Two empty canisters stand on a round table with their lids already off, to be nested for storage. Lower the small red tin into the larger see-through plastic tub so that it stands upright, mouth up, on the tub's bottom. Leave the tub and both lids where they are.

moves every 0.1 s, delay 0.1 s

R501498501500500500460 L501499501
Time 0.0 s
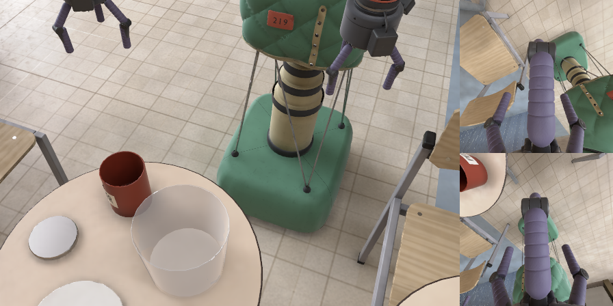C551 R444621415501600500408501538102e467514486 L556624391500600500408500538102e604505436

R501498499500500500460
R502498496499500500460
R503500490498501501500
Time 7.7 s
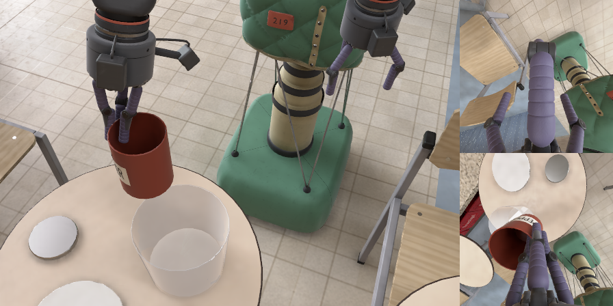C551 R465614349483595473415500553009e487536449 L556624391500600500408500538102e604505436

R526502476
R522504479
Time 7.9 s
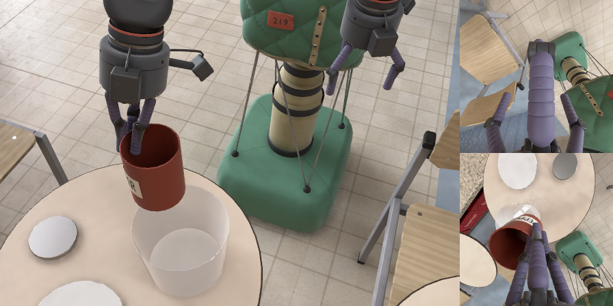C551 R469614345483595473415500553009e489538447 L556625391500600500408500538102e604505436

R519504481
R516504485
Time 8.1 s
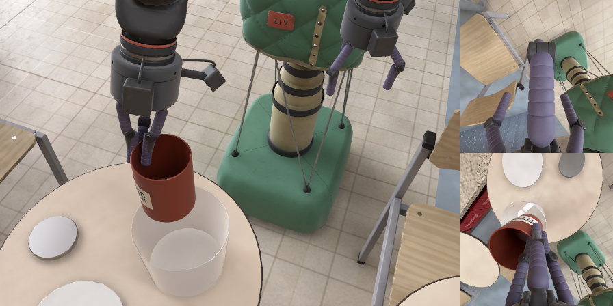C551 R473616341483595473416500553008e493544443 L556624391500600500408500538102e604505436

R513504488
R509503492
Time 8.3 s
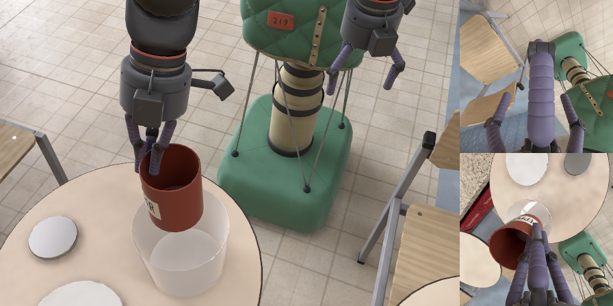C551 R476617338483595473415500553008e495547441 L556625391500600500408500538102e604505436

R507501495
R504499498
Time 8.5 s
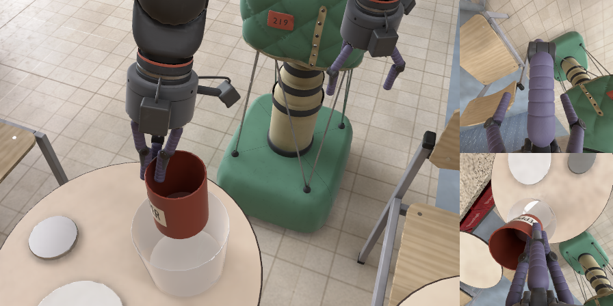C551 R477618336483595473415500553009e496549440 L556625391500600500408500538102e604505436

hold
hold
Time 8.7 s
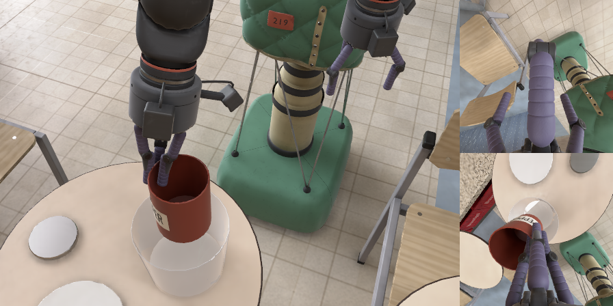C551 R478618336483595473415500553009e496549439 L556625391500600500408500538102e604505436

hold
hold
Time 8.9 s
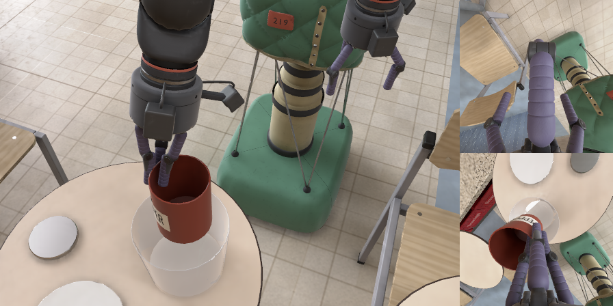C551 R478618336483595473415500553009e496550439 L556624391500600500408500538102e604505436

R500499502
R500500502
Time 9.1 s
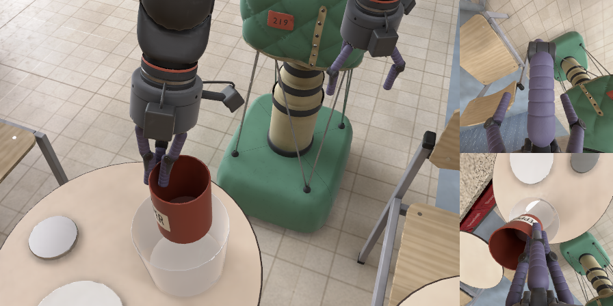C551 R478618336483595473415500553009e496550439 L556625391500600500408500538102e604505436

R500503502
R500506502
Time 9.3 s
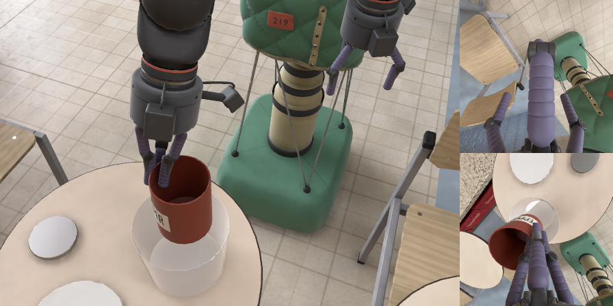C551 R478619336483595473415500553009e496550439 L556624391500600500408500538102e604505436

R501510502
R501514502
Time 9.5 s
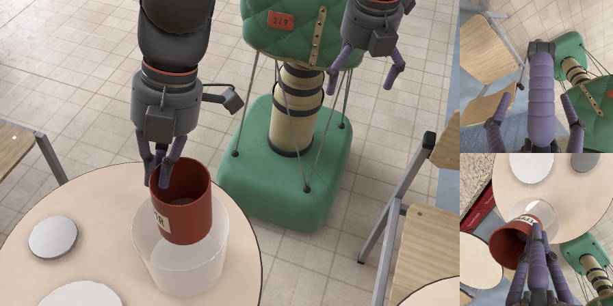C551 R478620336483595473415500553009e496551439 L556625391500600500408500538102e604505436

R501517502
R500520502
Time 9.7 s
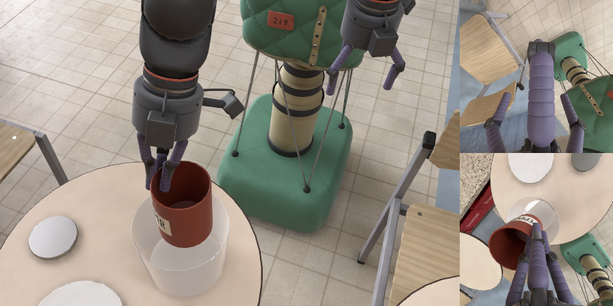C551 R478623336483595473415500553008e496552439 L556625391500600500408500538102e604505436

R500522502
R499525502
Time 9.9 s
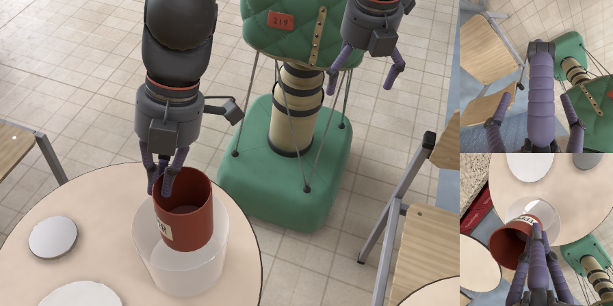C551 R478625336483595473415500553008e496552438 L556625391500600500408500538102e604505436

R500526502
R500528502
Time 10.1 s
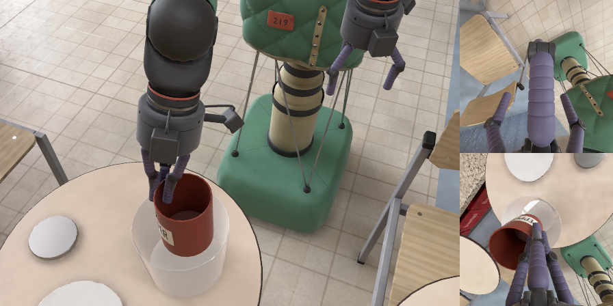C551 R478631336483595473415500553008e496555438 L556625391500600500408500538102e604505436

R501528502
R501528503
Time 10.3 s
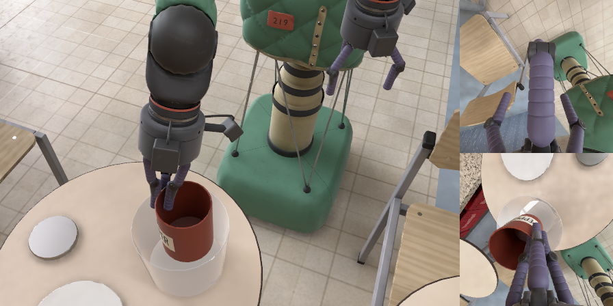C551 R478636336483595473415500553008e496558437 L556625391500600500408500538102e604505436

R501528503
R501528503
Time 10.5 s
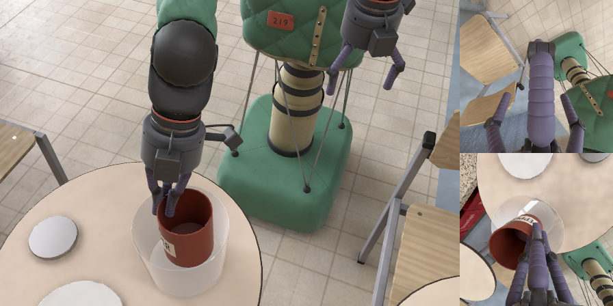C551 R478640336483595473416500554008e495560437 L556625391500600500408500538102e604505436

R501525502
R501523502
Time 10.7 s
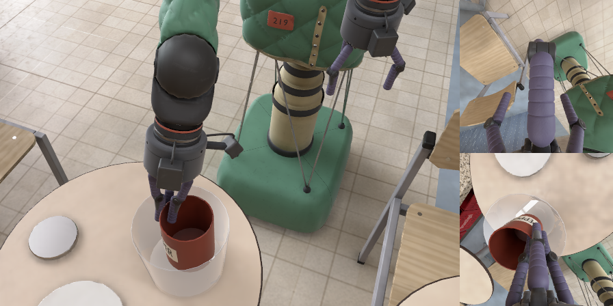C551 R478645336483595473415500553008e496563436 L556625391500600500408500538102e604505436

R501520502
R500517501
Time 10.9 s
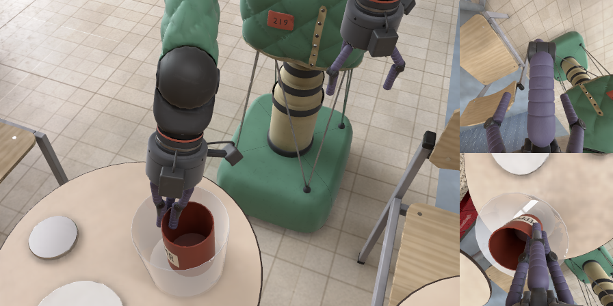C551 R478650336483595473415500553008e496565436 L556625391500600500408500538102e604505436

R500514501
R501511501
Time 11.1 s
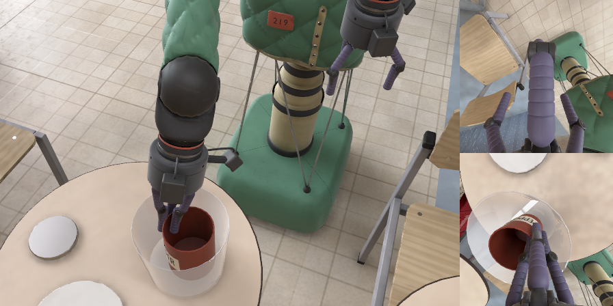C551 R478653336483595473415500553008e496568435 L556624391500600500408500538102e604505436

R501507502
R501504502
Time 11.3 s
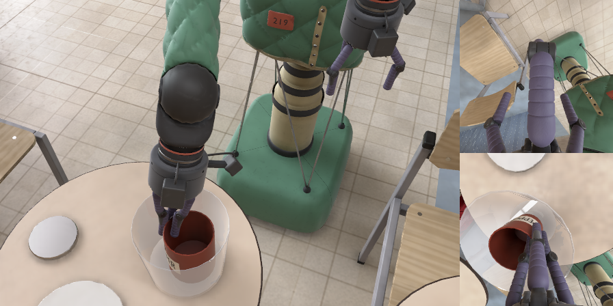C551 R478655336483595473415500553008e496569435 L556625391500600500408500538102e604505436

R500501502
hold
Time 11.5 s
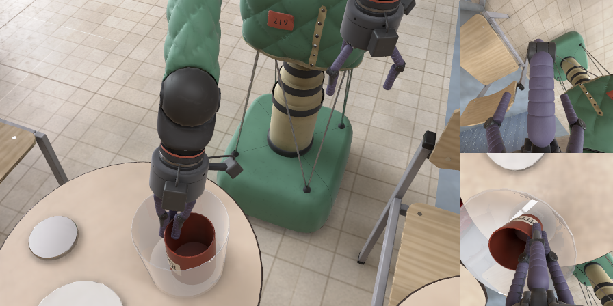C551 R479656336483595473415500553008e496569435 L556624391500600500408500538102e604505436

hold
R499499500
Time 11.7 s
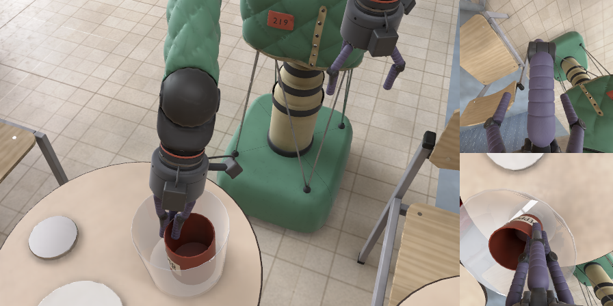C551 R478656336483595473415500553008e496569435 L556624391500600500408500538102e604505436

R499499498
R498500498
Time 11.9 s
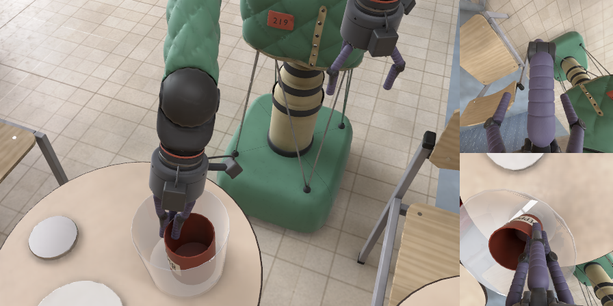C551 R478656336484595473415500553008e496570435 L556624391500600500408500538102e604505436

hold
hold
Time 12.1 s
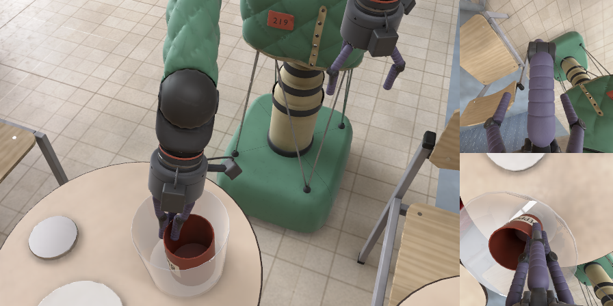C551 R478656335484595473415500553008e496571435 L556624391500600500408500538102e604505436

hold
R499502500499500501514
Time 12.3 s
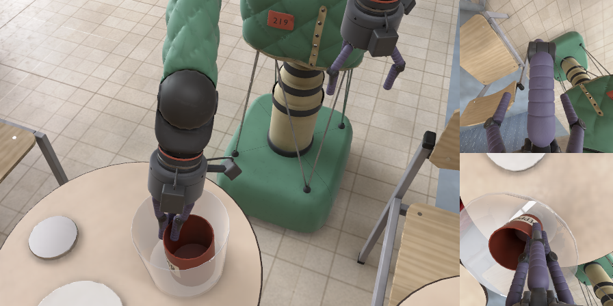C551 R478656335484595473415500553008e496572435 L556624391500600500408500538102e604505436

R499502500499500501510
hold
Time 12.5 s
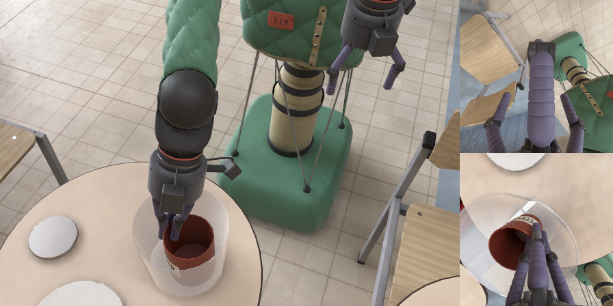C551 R478656335484595473415500553008e496572435 L556624391500600500408500538102e604505436

R500501502499500500500
R500498502
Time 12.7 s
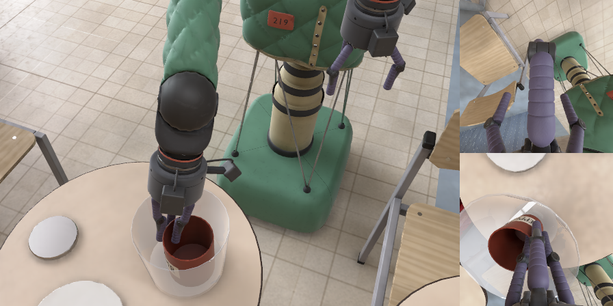C551 R478657335483595473415500553019e497572434 L556625391500600500408500538102e604505436

hold
hold
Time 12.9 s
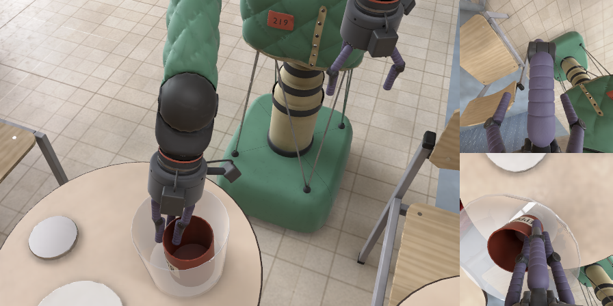C551 R478657335483595473415500553019e496572435 L556624391500600500408500538102e604505436

hold
hold
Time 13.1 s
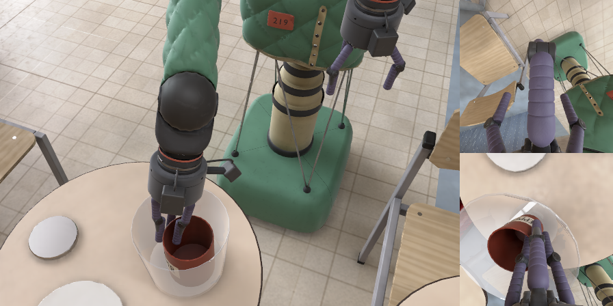C551 R478657335483595473415501553019e496572435 L556624391500600500408500538102e604505436

hold
hold
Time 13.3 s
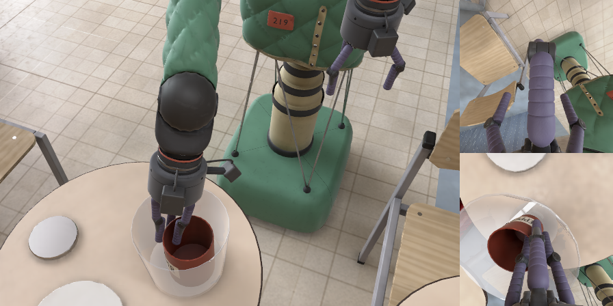C551 R478657335483595473415501553019e496572435 L556624391500600500408500538102e604505436

hold
hold
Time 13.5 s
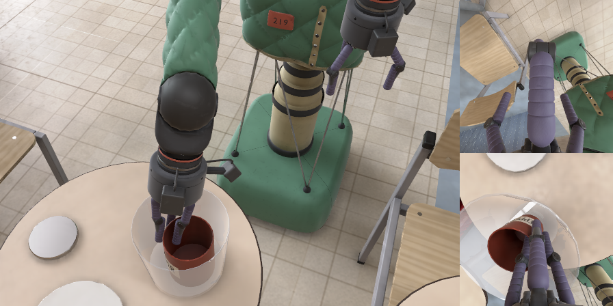C551 R478657335483595473415501553019e496572435 L556624391500600500408500538102e604505436

hold
R500495502
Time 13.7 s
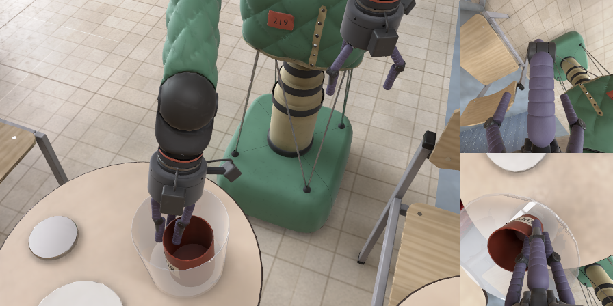C551 R478657335483595473415501553019e496572435 L556624391500600500408500538102e604505436

R500490502
R500483503
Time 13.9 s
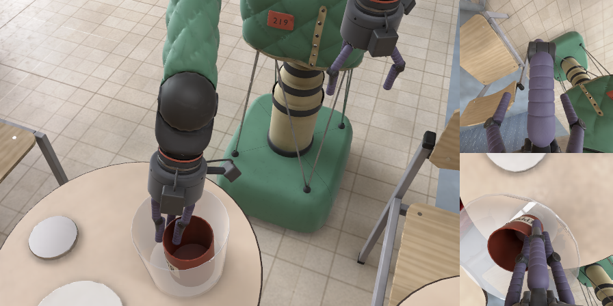C551 R478657335483595473415501553019e496571435 L556625391500600500408500538102e604505436

R501476503
R501469503
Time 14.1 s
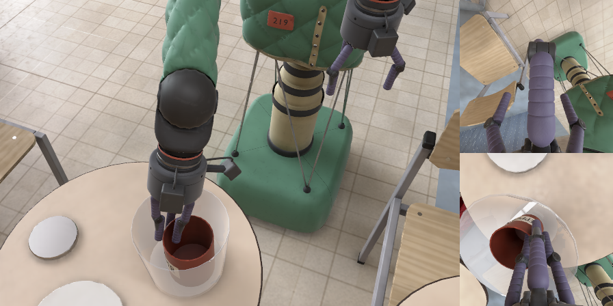C551 R478654335483595472415501553019e496569435 L556625391500600500408500538102e604505436

R501464503
R501460503
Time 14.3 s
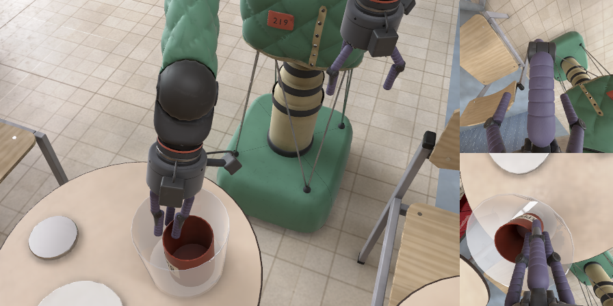C551 R478650335483595472415501553019e496565436 L556624391500600500408500538102e604505436

R501459504
R501462505
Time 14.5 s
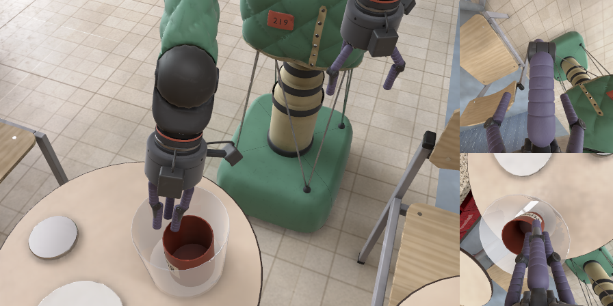C551 R478644335483595472415501553019e496561437 L556624391500600500408500538102e604505436

R501465505
R501473505
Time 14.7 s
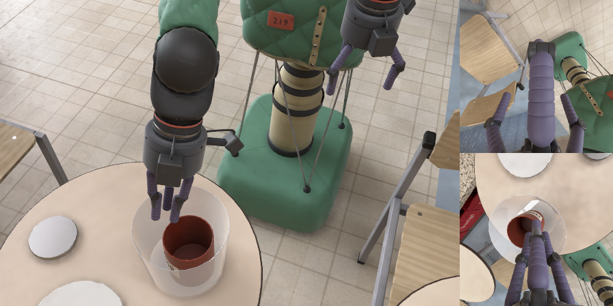C551 R478638336483595472415501553019e496557438 L556624391500600500408500538102e604505436

R501480505
hold
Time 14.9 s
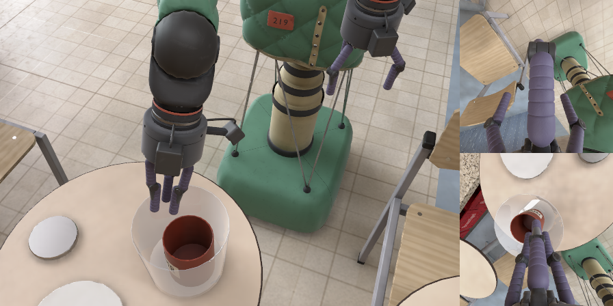C551 R479633336483595472415501553019e495554438 L556624391500600500408500538102e604505436

hold
hold
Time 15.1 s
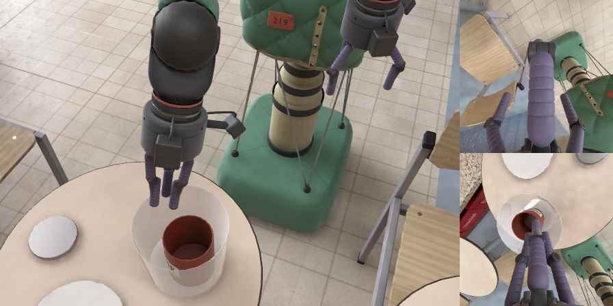C551 R479632337483595472415501553019e495554439 L556624391500600500408500538102e604505436

R500498502
hold
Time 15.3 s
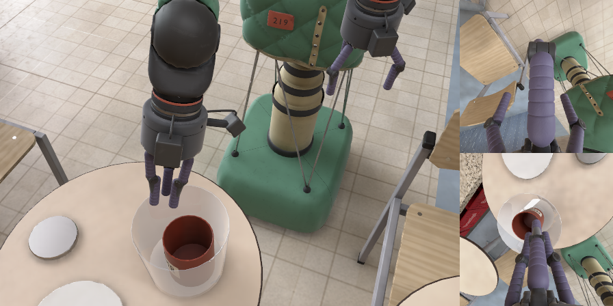C551 R479632337483595473415501553019e495554439 L556625391500600500408500538102e604505436

hold
R500494505500500500540
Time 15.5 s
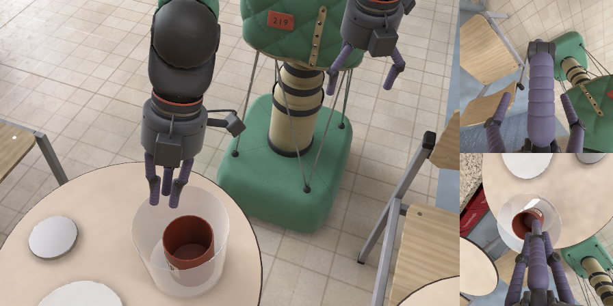C551 R479632337483595473415501553019e495553439 L556624391500600500408500538102e604505436

R499489509501499500540
R497483518502499499540
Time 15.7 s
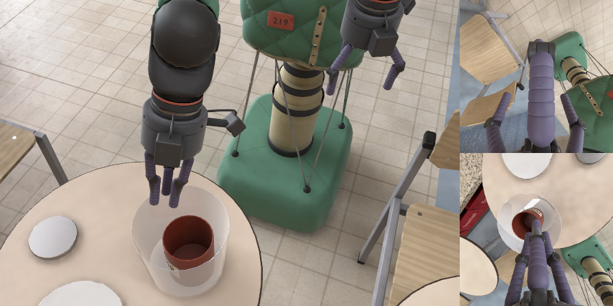C551 R479631337483595473415501553019e495552439 L556625391500600500408500538102e604505436

R494478527504498498540
R489477539505497497540
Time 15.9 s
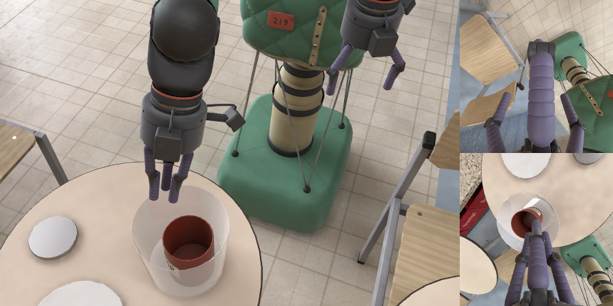C551 R479629340484595474415500553019e494548441 L556625391500600500408500538102e604505436

R484477547506497497540
R481480553506496496540
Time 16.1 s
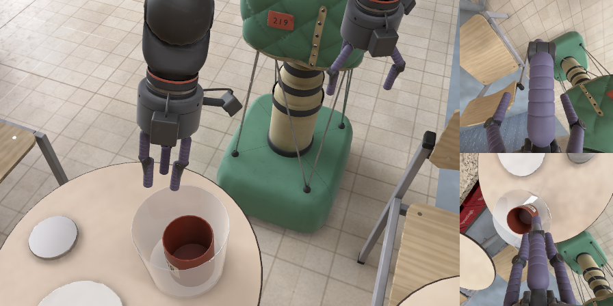C551 R477625345486596476414500551048e491541446 L556625391500600501408500538102e604505436

R480484555507496496540
R481487552506496496540
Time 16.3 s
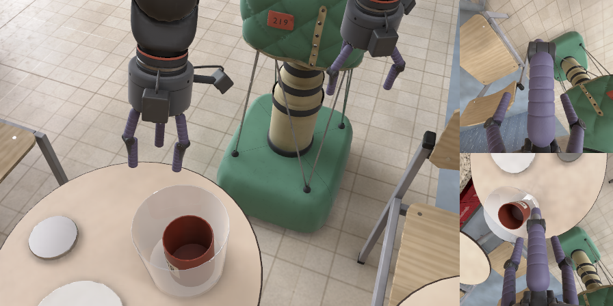C551 R475623351487597478413500550059e489537448 L556624391500600501408500538102e604505436

R482490547506497497537
R486493537505498498500
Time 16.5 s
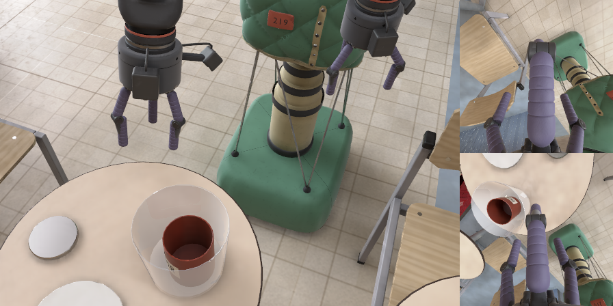C551 R471621361490598481412501548087e484529456 L556624391500600500408500538102e604505436

R489495527
R494497516502499499500
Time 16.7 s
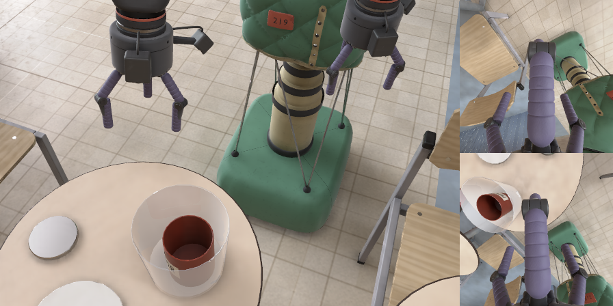C551 R469620367492598483412501547100e482527459 L556624391500600500408500538102e604505436

hold
hold
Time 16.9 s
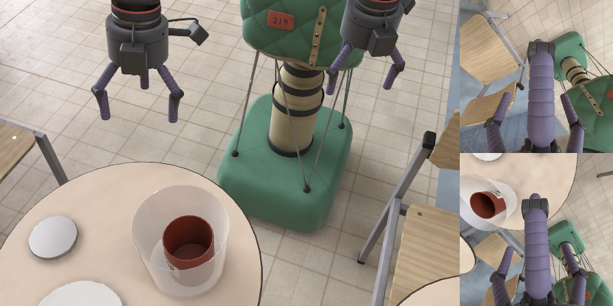C551 R468620369492598484411501546100e482526460 L556624391500600500408500538102e604505436

hold
hold
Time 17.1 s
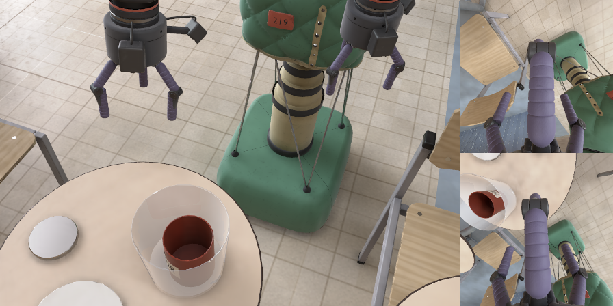C551 R468619370493598484411501546100e481526460 L556624391500600500408500538102e604505436

hold
hold
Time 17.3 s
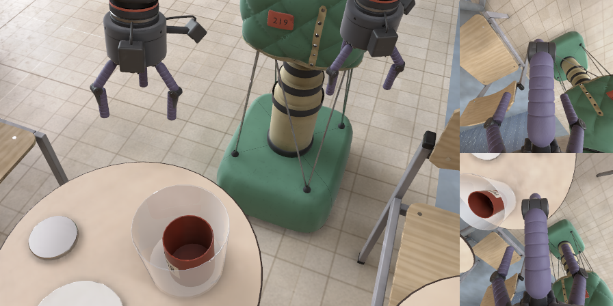C551 R468620370493598484411501546100e481526460 L556624391500600500408500538102e604505436

hold
hold
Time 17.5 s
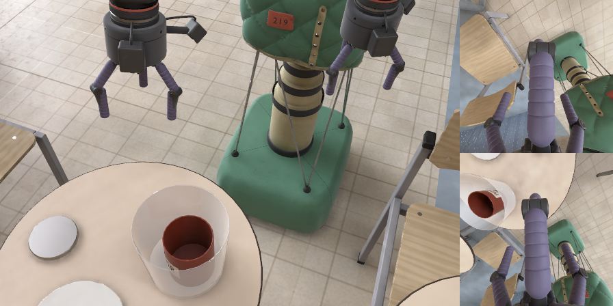C551 R468620370493598484411501546100e481526460 L556624391500600500408500538102e604505436

R500499500
hold
